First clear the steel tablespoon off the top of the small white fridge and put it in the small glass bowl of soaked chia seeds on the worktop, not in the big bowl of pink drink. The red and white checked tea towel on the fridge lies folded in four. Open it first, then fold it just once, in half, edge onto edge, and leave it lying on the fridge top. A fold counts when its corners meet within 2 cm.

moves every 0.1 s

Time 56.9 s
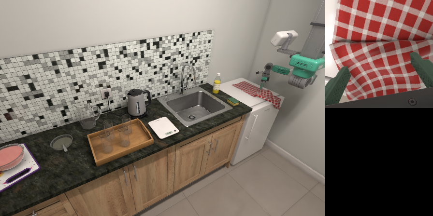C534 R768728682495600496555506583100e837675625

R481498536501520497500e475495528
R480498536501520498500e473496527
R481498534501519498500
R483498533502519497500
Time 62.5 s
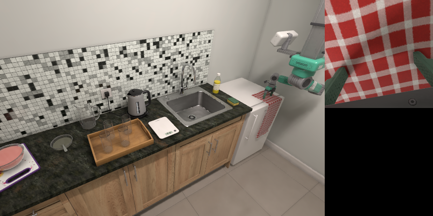C534 R782746659500600500587500549110e846690601

hold
hold
hold
hold
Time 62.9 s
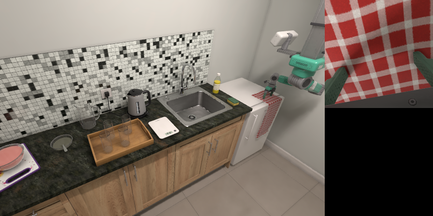C534 R782746659500600500587500549110e846690601

hold
R496503507
R487503522499500500500
R478503536
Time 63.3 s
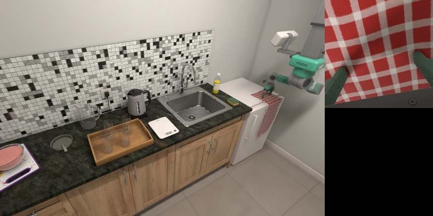C534 R780746664500600499587500549110e844690605

R474503543
R475503542
R475503541
R474504542
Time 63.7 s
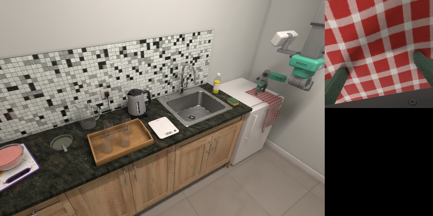C534 R770746681501600499587500549110e834690621

R474503542
R475503542
R475503542
R475503541
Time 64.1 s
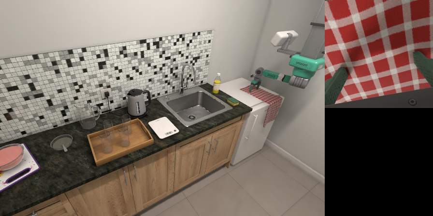C534 R760746698501600499587500549110e821688634

R474503542
R474503542
R475503542
R475504541
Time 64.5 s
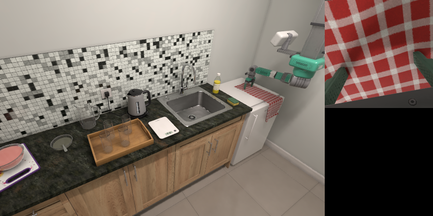C534 R751746715501600499587500549110e805685645

R475504541
R474504541
R474504542
R479503532501499501500
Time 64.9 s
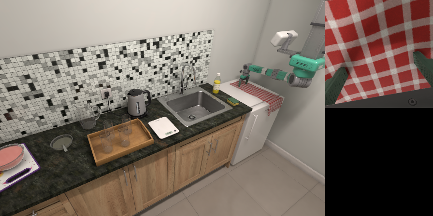C534 R741746731501600498587500549110e782679654

R488503516
hold
hold
hold
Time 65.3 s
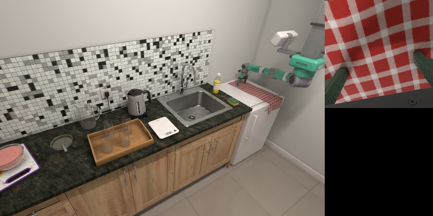C534 R739747733500600499587500550110e774676655

hold
R500488500
R502475498500500500490
R510465493
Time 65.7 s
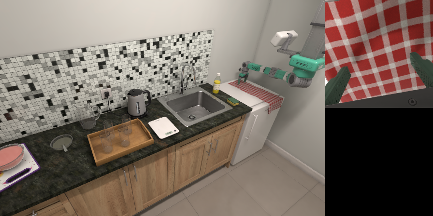C534 R740740733500600500587500550100e776675655

R520465485
R531472475
R538480469e560505484
R541487466499500501500e558506480
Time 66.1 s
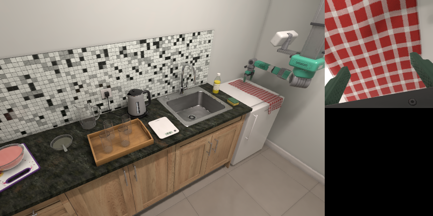C534 R752730723500600500587499550100e797676652

R542489466e553507477
R542489466e549508474
R542489465e545506473
R541489466e542505471
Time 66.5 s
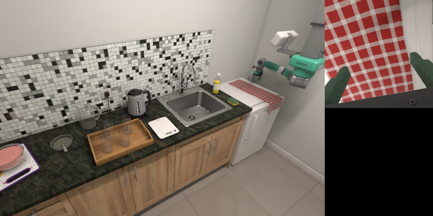C534 R769725709500600500587500550100e817678641

R541489466e543496470
R541489466e542489469
R541488467e541484467
R535490471e534481471
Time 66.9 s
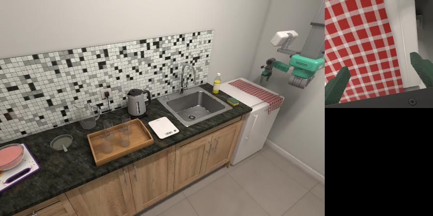C534 R785720696500600500587500550100e834675629

R529492476e527486474
R521494483e517494481
R513496489e510497488
R507499494e505498494
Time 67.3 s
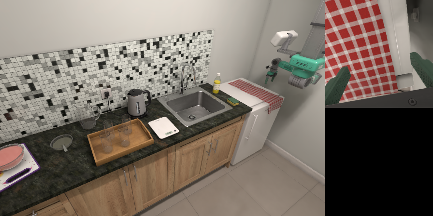C534 R793718690500600500587500550100e842672620

R502500498500500500500e502500497
hold
hold
hold
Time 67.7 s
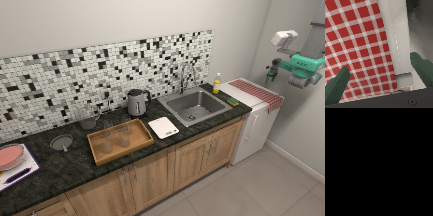C534 R793718690500600500587500550100e843672620

R498511506500500500460
R495523513500499500460
R492535520500498500460
R492540522500498500471
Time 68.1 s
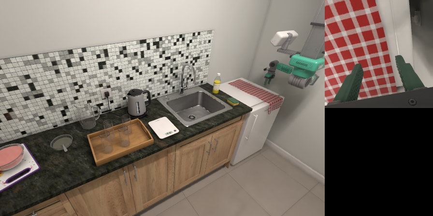C534 R791728695499600499586501551045e839675623

R492539521500498500500
R493534517501498500500e486510512
R495528511
R498524506
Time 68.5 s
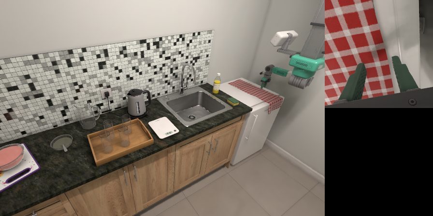C534 R788741701499600500585501553044e834680627

R499521502
R500517501
R500510501
R500504500
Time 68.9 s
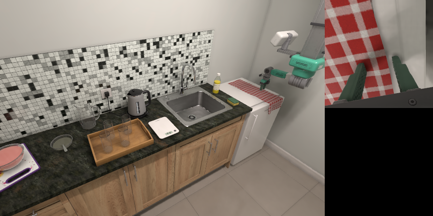C534 R788747702499600500585501553044e832683627

hold
hold
hold
hold
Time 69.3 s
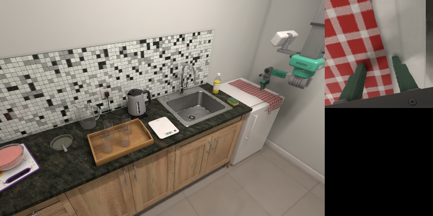C534 R788747702499600500585501553044e832683627

R500502499
hold
R500501500500500499493
hold
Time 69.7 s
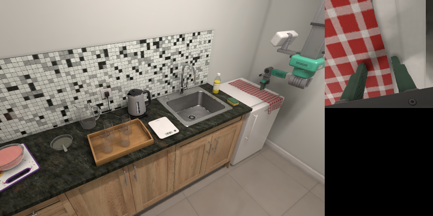C534 R788746702499600500585501553037e832683627

R499501500500500500488
R499501499
R498501497500500500492
R496501497
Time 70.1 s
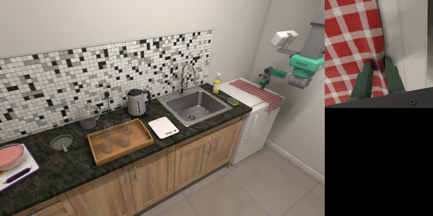C534 R787746702499600500585501553021e832683627

R495502497500500499493
R495502497
R496501496500500500494
R496502496
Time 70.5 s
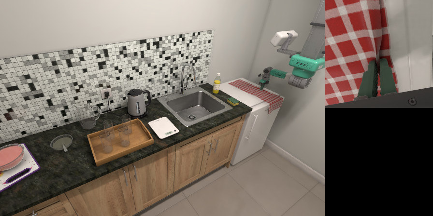C534 R786746701500600500585500553007e832684627

R496502497500500500495
R496501497
R496501496
R496502496
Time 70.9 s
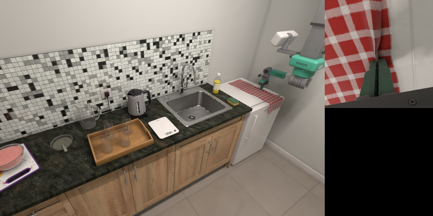C534 R784746700500600500585500553003e832684627

R496502496
hold
hold
hold
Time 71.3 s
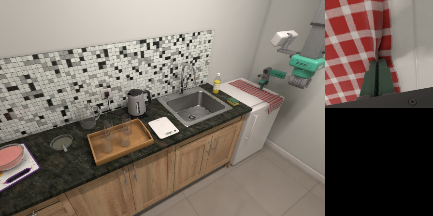C534 R784746699500600500585500553003e832685627

hold
hold
hold
hold
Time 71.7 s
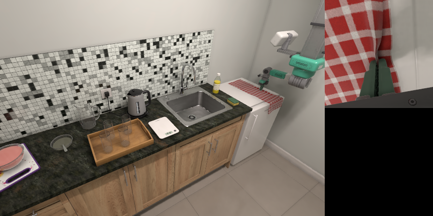C534 R784746699500600500585500553003e832685627

R494488496
R488474492
R483461490
R481455489e501483507
